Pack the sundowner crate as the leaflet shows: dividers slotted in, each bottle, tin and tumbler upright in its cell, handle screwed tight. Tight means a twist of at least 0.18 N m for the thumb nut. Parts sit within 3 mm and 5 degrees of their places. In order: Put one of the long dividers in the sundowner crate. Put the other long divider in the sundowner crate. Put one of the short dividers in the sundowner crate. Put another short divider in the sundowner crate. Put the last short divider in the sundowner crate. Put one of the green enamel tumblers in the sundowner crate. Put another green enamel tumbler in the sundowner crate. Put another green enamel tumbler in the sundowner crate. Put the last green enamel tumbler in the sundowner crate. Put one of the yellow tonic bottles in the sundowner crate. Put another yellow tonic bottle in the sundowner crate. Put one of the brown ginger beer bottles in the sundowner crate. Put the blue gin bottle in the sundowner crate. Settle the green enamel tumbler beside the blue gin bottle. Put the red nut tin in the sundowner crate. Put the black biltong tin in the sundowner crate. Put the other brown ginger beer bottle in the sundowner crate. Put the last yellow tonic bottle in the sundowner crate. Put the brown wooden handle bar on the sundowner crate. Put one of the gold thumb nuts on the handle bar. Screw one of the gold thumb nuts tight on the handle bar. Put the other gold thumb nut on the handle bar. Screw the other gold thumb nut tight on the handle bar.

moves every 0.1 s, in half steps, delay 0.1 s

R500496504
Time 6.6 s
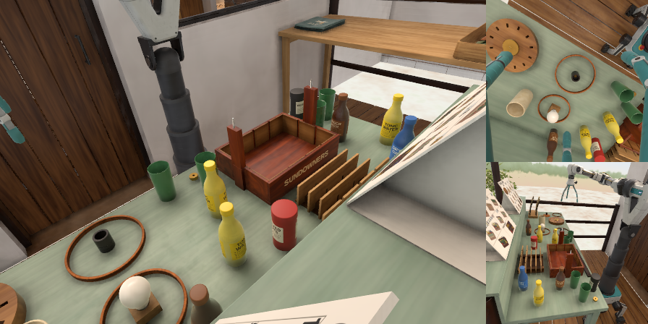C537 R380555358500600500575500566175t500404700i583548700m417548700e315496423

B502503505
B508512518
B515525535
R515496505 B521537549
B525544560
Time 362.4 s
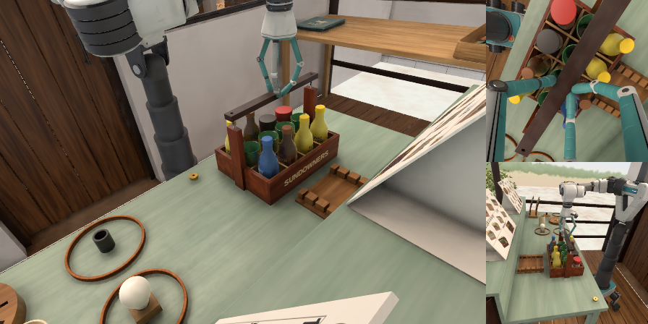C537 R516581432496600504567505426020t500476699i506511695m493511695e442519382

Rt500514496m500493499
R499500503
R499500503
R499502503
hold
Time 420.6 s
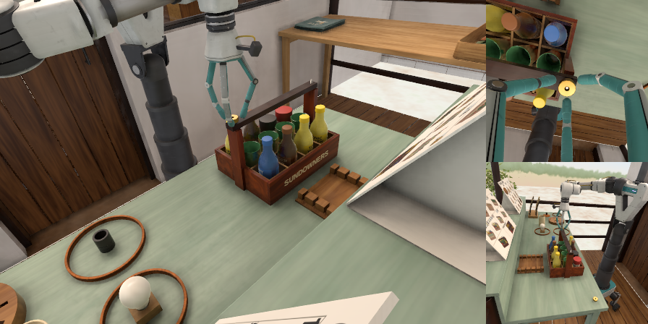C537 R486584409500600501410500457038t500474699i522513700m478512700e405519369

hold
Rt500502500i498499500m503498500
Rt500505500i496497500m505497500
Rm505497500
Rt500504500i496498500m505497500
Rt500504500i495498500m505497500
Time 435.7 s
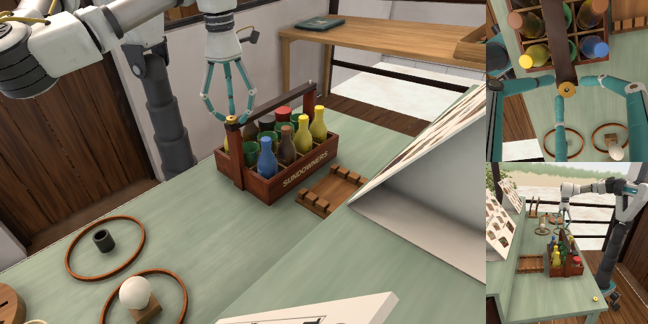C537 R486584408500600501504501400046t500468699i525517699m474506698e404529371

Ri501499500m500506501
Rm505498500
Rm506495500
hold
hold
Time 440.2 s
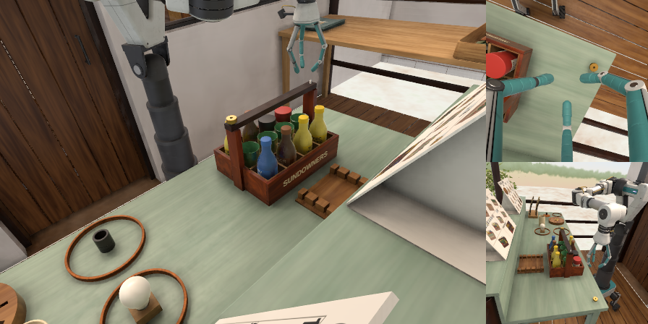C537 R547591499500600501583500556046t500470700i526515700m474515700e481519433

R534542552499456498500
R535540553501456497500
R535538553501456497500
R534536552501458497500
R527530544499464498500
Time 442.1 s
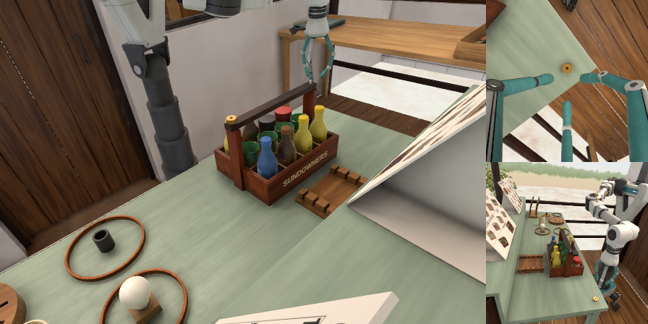C537 R559605516501600500547499588046t500470700i526515700m474515700e485523460

R498524504e493552511
R498542501e491582515
R497556499500500500500e489596516
R499562498e488596519
R498560501e490588518
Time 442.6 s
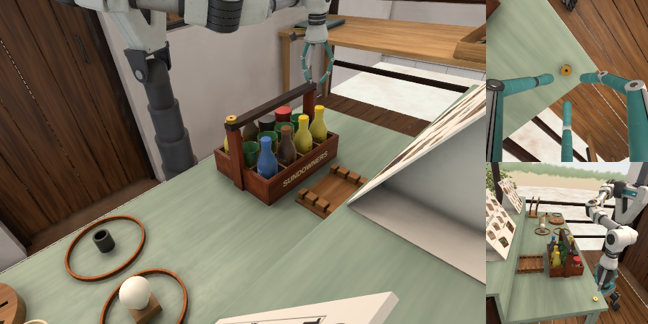C537 R559611516500600501546499589046t500470700i526515700m474515700e483535462

R498556501e492580514
R498552501e495572510
R498550501e497566507
R498548501e500562504
R498540501e502558499
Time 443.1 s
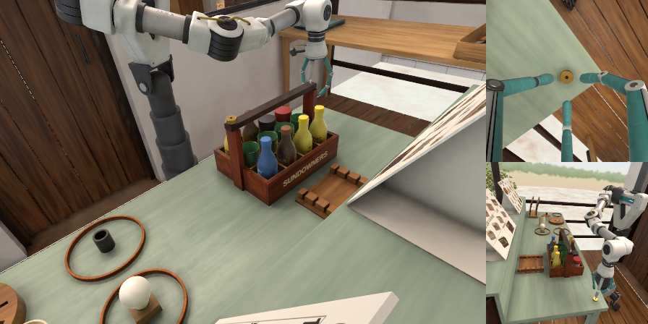C537 R559623516500600501546499589046t500470700i526515700m474515700e481553464

R497524499e503544498
hold
hold
hold
hold
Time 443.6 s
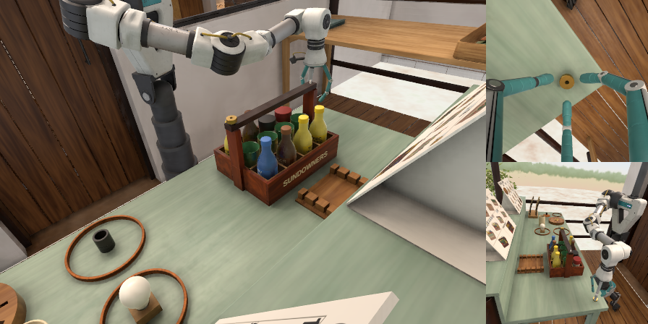C537 R559630516501600501546499589046t500470700i526515700m474515700e482561464

R498500501
hold
R498502501
R498506501
R498512501e504488500
R499520503e510476496
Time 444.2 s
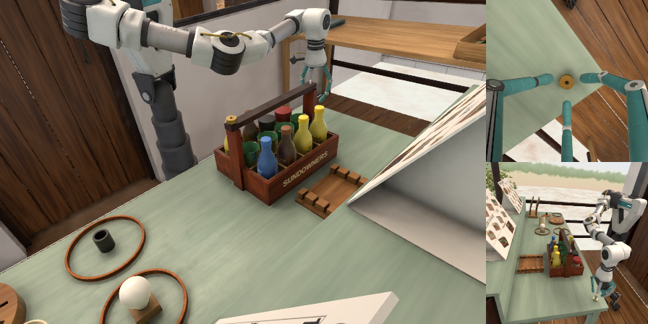C537 R559630516500600500546499589046t500470700i526515700m474515700e482561464

R501522502t500501500i499500500m501500500e511472495
R500524500e509478499
R500520500500500500500t500502499i497498499m503498499e511474498
R499520498t500506499i491495498m508495498e514462496
R501514497t500501500i500499500m500499500e513460494
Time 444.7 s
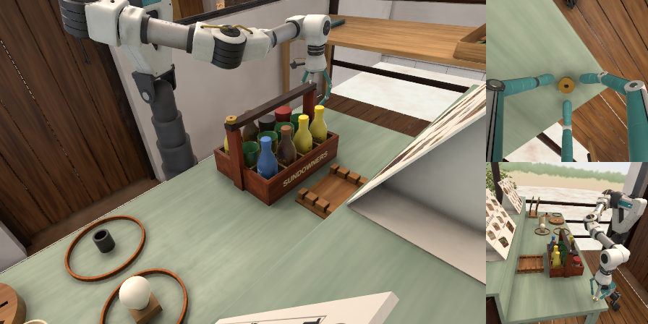C537 R559635516500600500546500589044t500471699i524514700m475515699e483556463

R500508496i502501501m498501501
R498504497
hold
hold
Rt500502500i497499500m503499500
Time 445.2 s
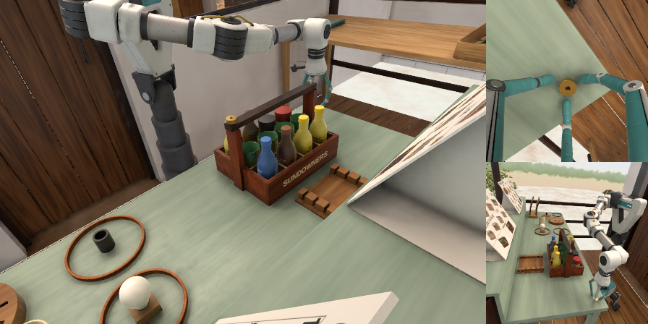C537 R560638516500600500546500589042t500473699i524513700m476514700e485551462

Rt500504500i495497500m505498500
Rt500504500
Rt500504500i495497500m504497500
Rt500504500i495497500m504497500
Rt500504500i495497500m504497500
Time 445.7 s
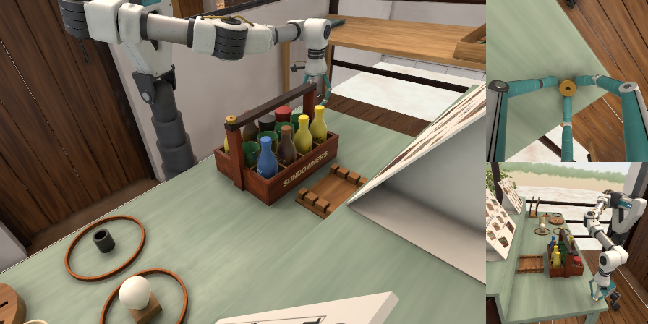C537 R560638516500600500546500589030t500478699i518510700m482511700e485551462

Rt500504500i495497500m504498500
Rt500504501i499500500m501500500
Rt500501500i496498499m503498499
Rt500506497i489494495m510494496
Rt500511496i482490493m517490494
Rt500513495i481490492m519490492
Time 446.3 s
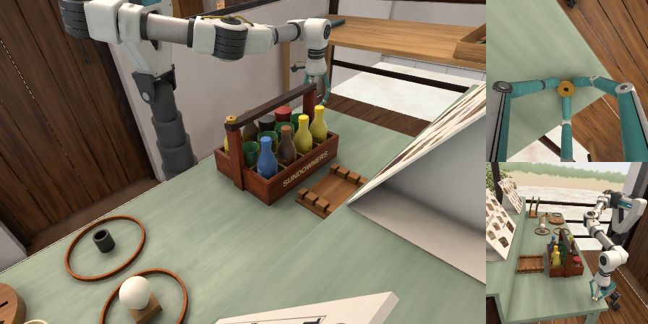C537 R560638516500600500546500589022t500482699i514508699m484508699e485551462

Ri483490493m519490493
Rt500510497i486492495m516492494
R498496501t500507498i488494496m513493496
R497490502
R496484500
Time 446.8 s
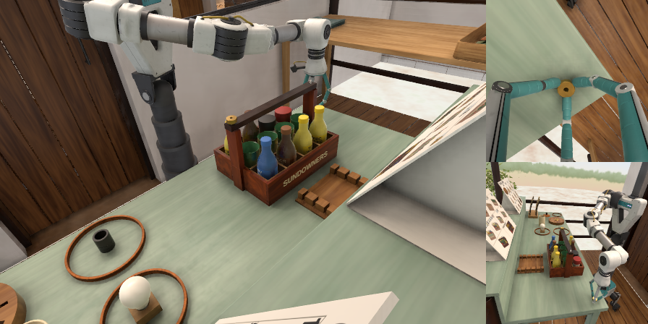C537 R560638516500600500546500589021t500482698i514507699m484509699e485551462

R496474500m514493495
R496468498e505480492
R499464498
R498462497500498500500
R496454493500486500500
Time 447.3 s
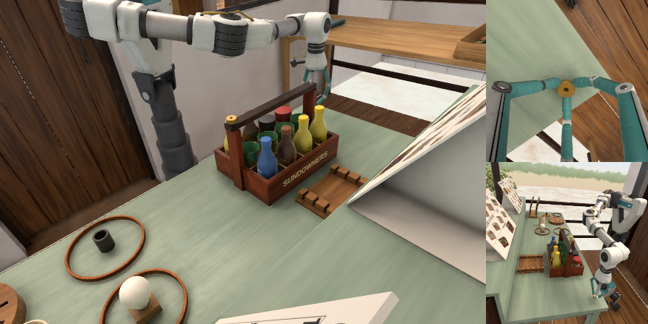C537 R559632516500600500546500589022t500482698i514508699m484509699e485548460

R495442484500470500500
R493432481498460501500
R490430480498456501500
R490430483498454501500
R491434482500454500500
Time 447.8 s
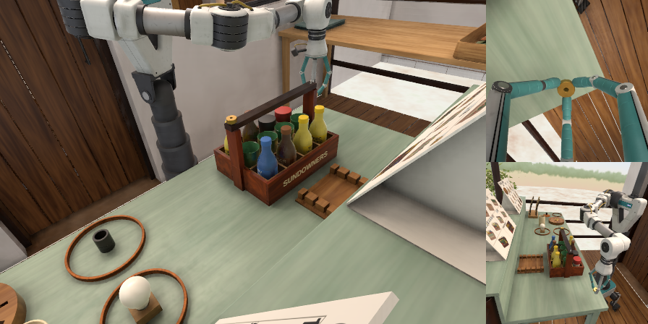C537 R558620512500600500523500597022t500482698i514508699m484509699e486542455

R493432481501454502500e504460472
R493432481501456502500
R495432480500456500500
R493430481500456500500
R491430482498454501500i487495496m514492495
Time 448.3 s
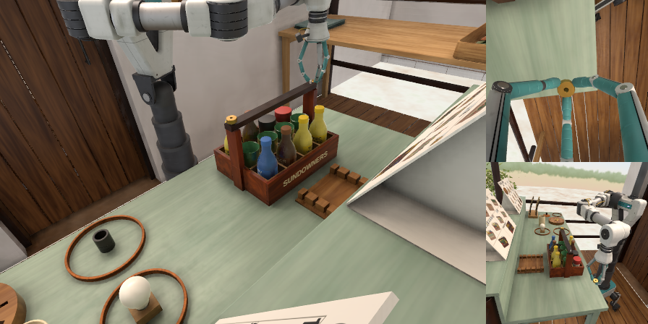C537 R557605508500600500489500599022t500482698i514508699m484509699e487534448

R492430479498456501500
R492432479500456500500
R493432476500456500500e495460480
R493436474500454500500
R493440474498454501500
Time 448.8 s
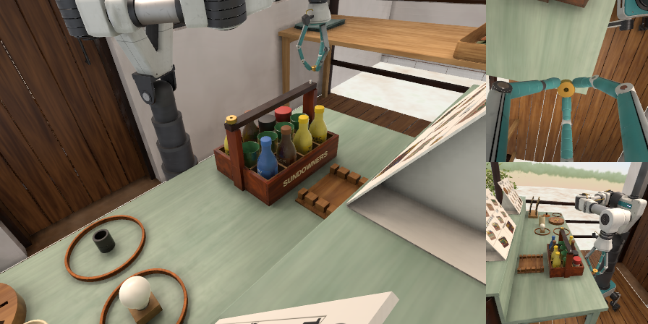C537 R556590503500600500456500590022t500482698i514508699m484509700e486526443

R490450473498454501500
R491452466498456501500
R489458462500456500500
R485460460500456500500
R483468457500456500500
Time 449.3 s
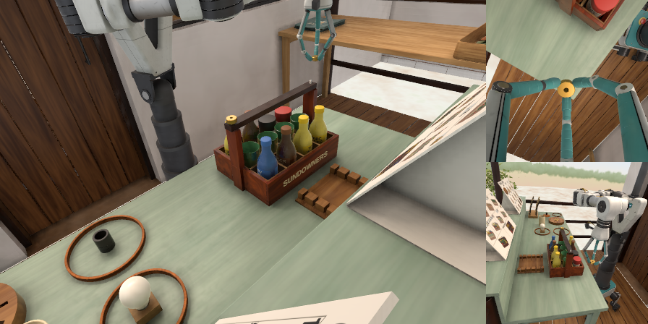C537 R554580496500600500428501569022t500482698i514508699m484509700e485520437

R483474454500456500500
R484480451500454500500
R485482448498454501500
R483486445498456501500m515493495
R482490441499456503500e479496450
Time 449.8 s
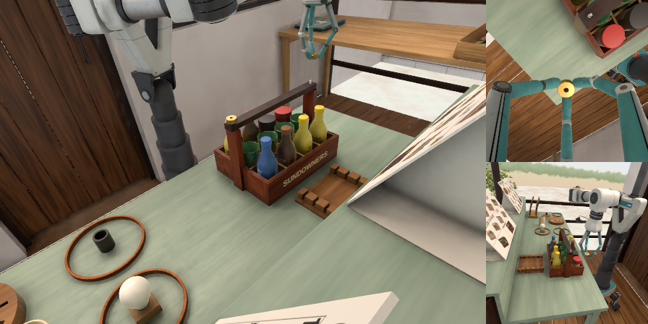C537 R551575485501600500409501540022t500482698i514508699m484509700e481519427

R481492439501456502500
R482492436500456500500
R481490439500454500500
R478492441498454501500e471486452
R479496443498454501500e468476452
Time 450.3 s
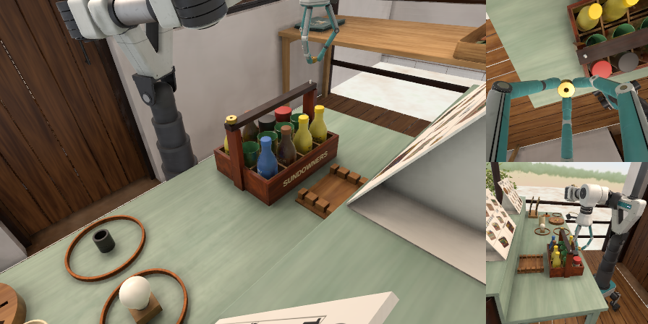C537 R547573471501600500400501507022t500483698i514508700m484509700e476519416

R482498443498456501500
R484506451500458500500
R490512461501462502500
R495518477500468500500
R498520492500474500500
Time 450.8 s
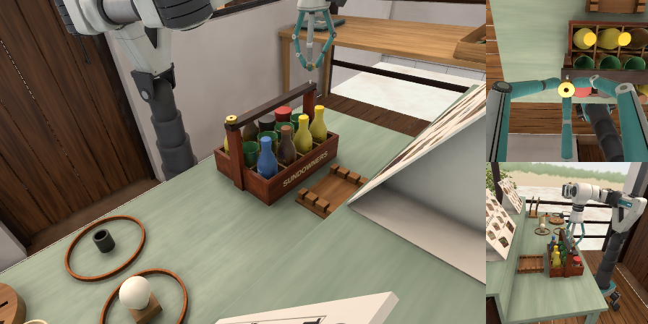C537 R543575459500600500403500475022t500483698i514508700m484509700e470517406

R498520501498482501500
R498516504498488501500
R499508503500492500500
R499502503t499506499m516492494
R499498503
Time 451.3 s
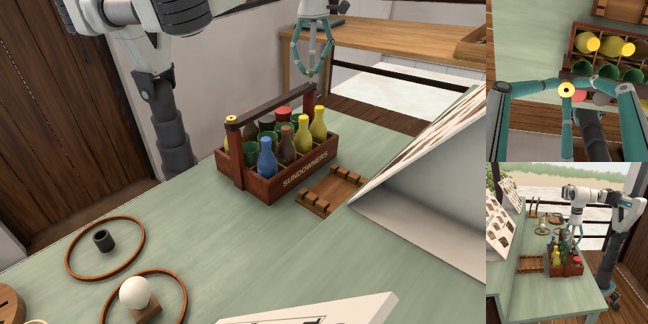C537 R543579459500600500407500464022t500483698i514508700m484509700e469519405

hold
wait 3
R500498504
hold
hold
hold
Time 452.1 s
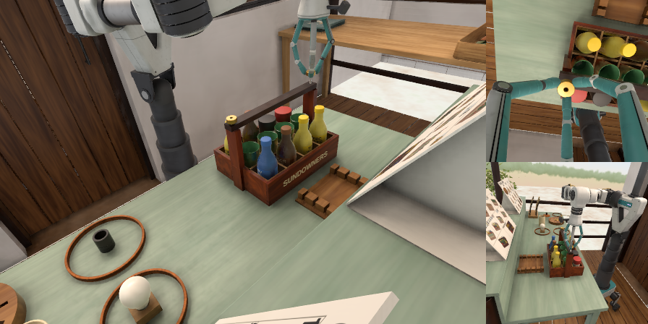C537 R543579459500600500407500463022t500482699i514508700m485509699e469520405

R498496504
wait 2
R499502503
R501506502
R501510502
R501510502
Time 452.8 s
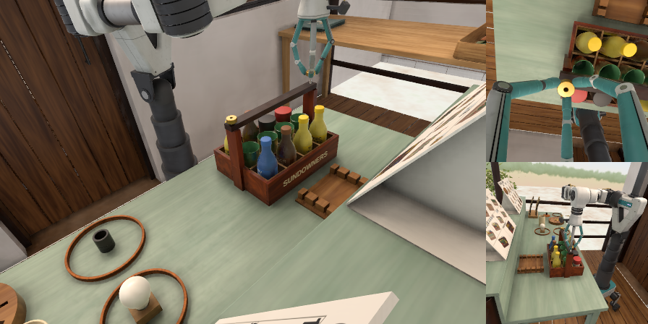C537 R543579459500600500407500463022t500482699i514508700m485509699e469520405

hold
hold
hold
R498500504
R498502504
R498504504t499507498i488496496
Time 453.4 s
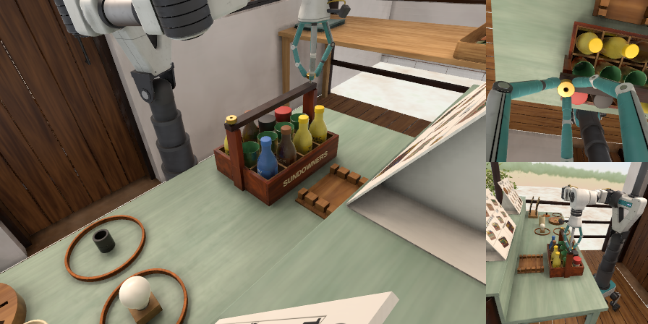C537 R543581459500600500407500463022t500482699i514508700m485509699e470521405

R499504503
R499506503
R499506503
R500506504
hold
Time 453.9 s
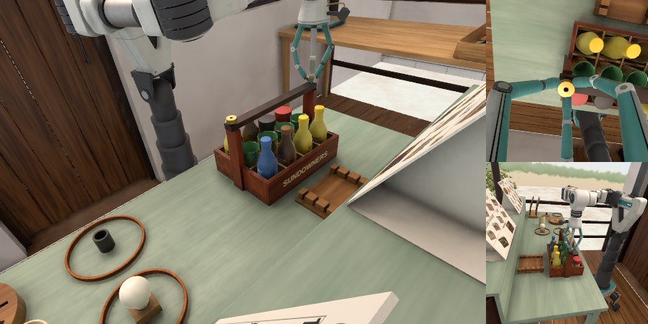C537 R543582459500600500407500463022t500482699i514508700m485509699e469522405

R499502503
hold
hold
R499498503
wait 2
R500500504t499509497i486495495m517491493
R500502504499506498500t499509497m518490493
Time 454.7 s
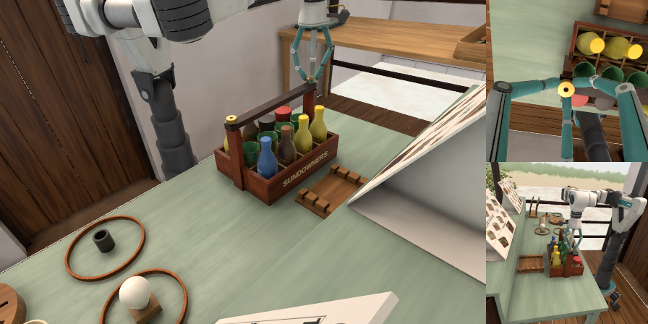C537 R543583459500600500407500463022t500482699i514508699m484509699e469522405

R500500504499528498500t499509497
R500500504500558500500t499509497i484494494
R500500504500590500500t499511497i481493494m520487492
R500500504500616500500t499513496i479491492m522486490e501498502
R500498504500630500500t499513496i478491492m522485490
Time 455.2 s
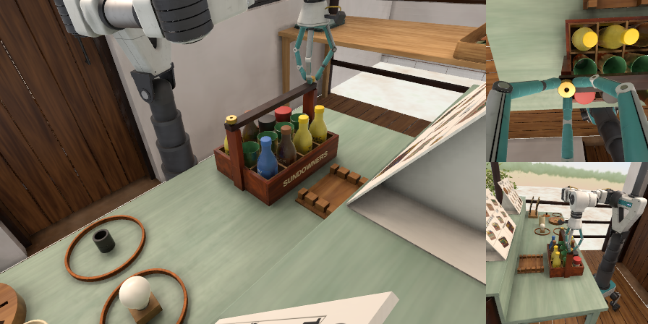C537 R544584459500600500400500492021t500483698i514508699m485510699e470523405

R500498504500636500500t499513496i477491492m521486491
R500498504499636498500t499513496e500498500
R500498504499636498500
R500498504499636498500
R502500503500636500500e499498498
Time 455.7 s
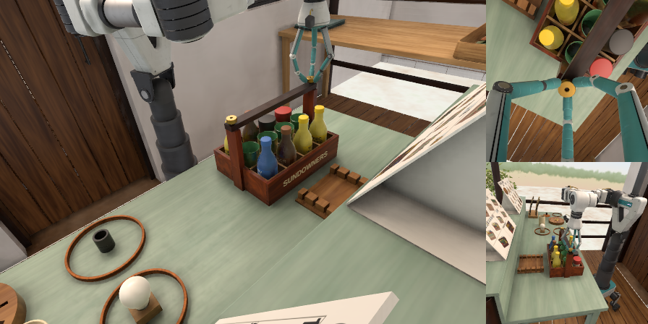C537 R544583459500600499440501580021t500484698i514508700m485510699e470522406

R502498503500636500500
R502498503499636498500
R502498503499636498500t499513496i476492491m521485490
R502498503499636498500e499498498
R501498502501638497500
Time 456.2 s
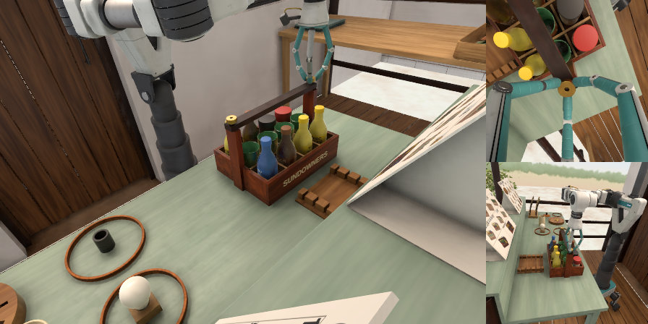C537 R544584459500600499538501592021t500483698i515508700m486509699e470522406

R501498502499638498500
R501498502500636500500
R501498502500636500500e497496499
R501498502499636498500i477493492m521486491
R500498500499636498500
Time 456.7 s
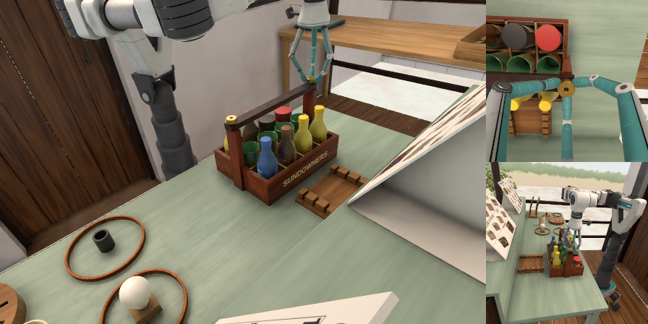C537 R544584458500600499599501514021t500483698i514507699m485509699e470522406

R498500501499636498500e498498497
R498500501502638499500
R498498501500638500500
R498498501500636500500
R497498502500636500500e500496500
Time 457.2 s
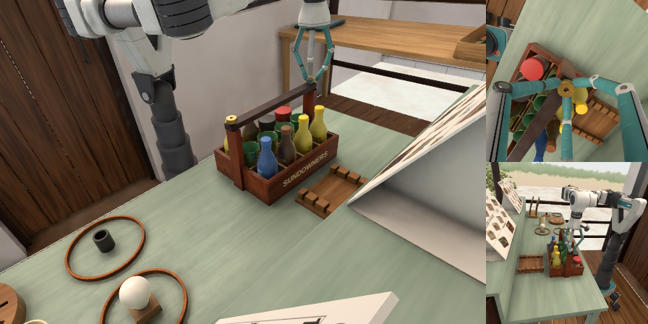C537 R543584458500600500562500421021t500483699i514508699m485509699e470521405

R497498502499634498500
R498498504499618498500t499510497i481495494m518488493
R498500504500596500500t499512496i478494493m520487492
R498498504500560500500t499513496i477493492m521486491
Rm522486491
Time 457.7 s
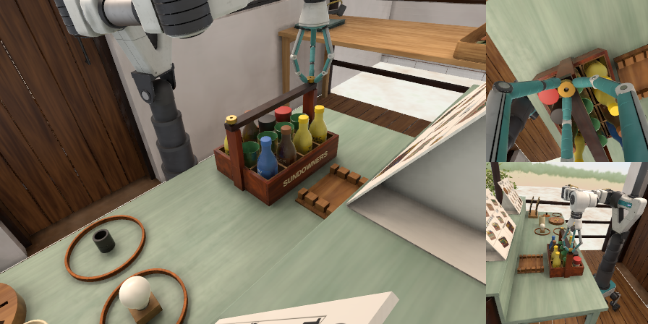C537 R543584459500600500473500404021t500483698i514508700m485509699e470520405

Rt499513496
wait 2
Rt500507498i488496496m511493496
Rt500501500i500500501m500500501
Rt500499500i501501500m499500500
R498500504t500498500i501501500m499500500
R498500504t500498499i501501499m498501499
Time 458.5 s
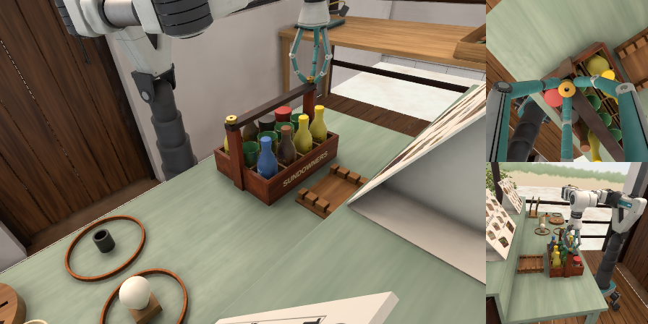C537 R543584459500600500462500408025t500482699i516509700m483510700e470520405

Rt500497500i501501500
Rt500494500i506504499m496503500
Rt500496501i507504499m496502500
Rt500497501i504502500
hold
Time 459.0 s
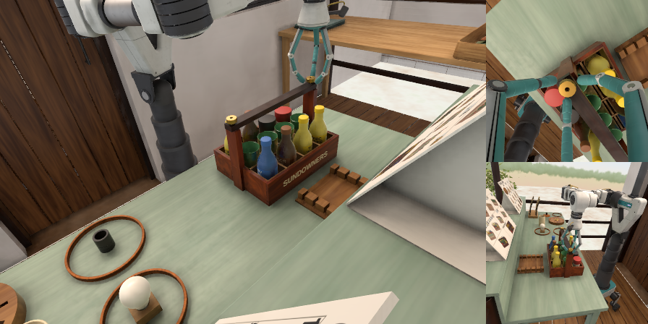C537 R543584459500600500462500408037t500476699i522513699m479512699e470520405

R499498503500486500500
R499498503500460500500e500496500
R499498503500428500500
R499496503500398500500
R499498503500378500500
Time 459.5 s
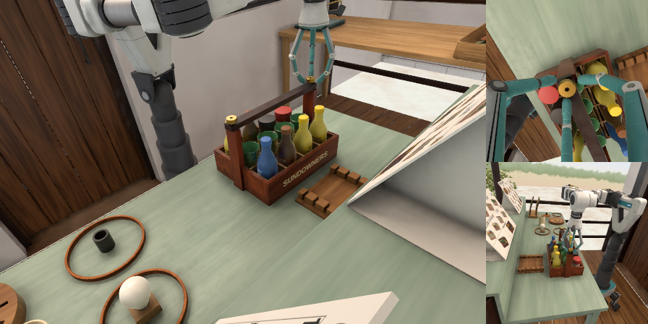C537 R543584459500600500481500402038t500475699i522513700m478512699e470520405

R499498503500370500500e501502502
R499498503498368501500
R499496503498368501500
R498500504500366500500
R501500502500366500500
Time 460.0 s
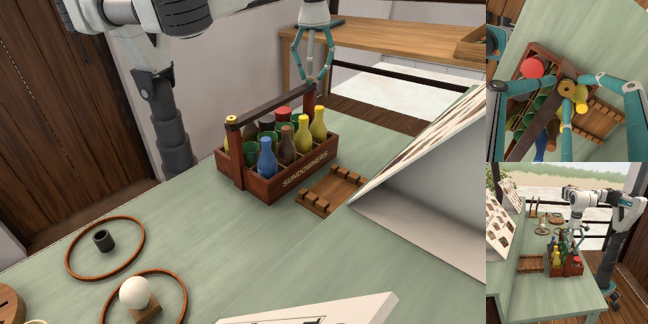C537 R543584458500600499577500436038t500475699i522513700m478512699e470520406

R499498503500368500500e500502500
R498498504498368501500
R499498506498368501500
R499500503498366501500
R499498503500366500500
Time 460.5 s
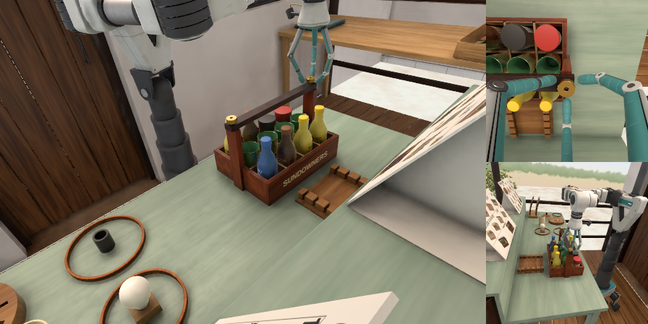C537 R544584458500600499595500531038t500475699i522513700m478512699e470521406

R499498503500366500500e502500499
R498498504500368500500
R499498503498368501500
R498496501498368501500
R499498503498366501500e501500502
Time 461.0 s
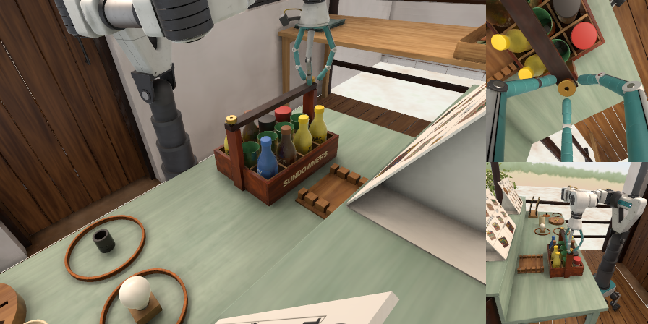C537 R545584459501600500524500597038t500475699i522513700m478512699e470522405

R499500503498366501500
R499498503500366500500
R499498503500368500500
R499498503500368500500e500498500
R499498503498368501500
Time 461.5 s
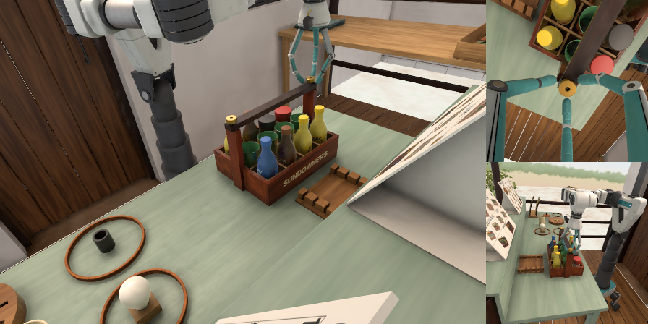C537 R544584459500600500430500571038t500475699i522513700m478512699e470523405

R499496503498366501500
R498498504500366500500
R499498503500366500500
R499498503500376500500e499500498
R498496504500394500500
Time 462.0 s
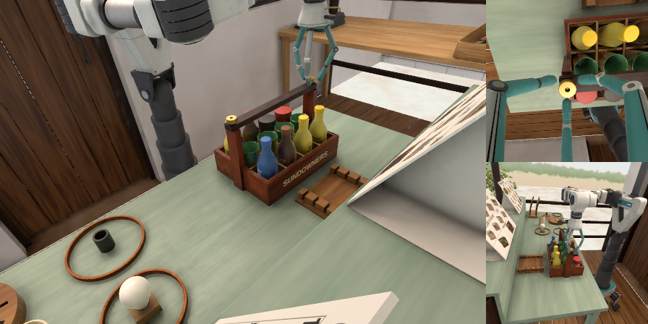C537 R544584459500600500402500478038t500475699i522513700m478512699e470523406

R499496506500424500500
R499498503500458500500
R499498503
hold
hold
